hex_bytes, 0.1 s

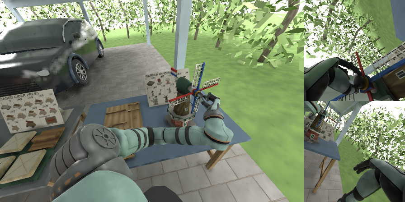R 500 426 -224, -8 91 40, 41 -34 85, 75, tips 13 -4 105, 18 83 105, 4 83 105. L 209 313 382, -39 1 92, -89 26 -38, 3, tips -1 -27 104, 25 -50 106, 6 -37 58. Base. Head 48 36. Camera 667, -6 65 76, 100 9 0

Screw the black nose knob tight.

800800800800800800111800800800800800800800800800800800800800800800E4C8158188007F57E6800800800800800800800800800
